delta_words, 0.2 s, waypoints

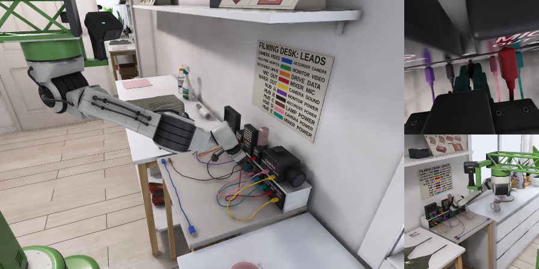R 183 641 868, 46 87 18, 36 0 -93, 11. Base. Camera 1492, 0 48 88, 100 1 0

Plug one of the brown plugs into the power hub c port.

R right 6 away 2 tipaway 0 close 11 B500500500
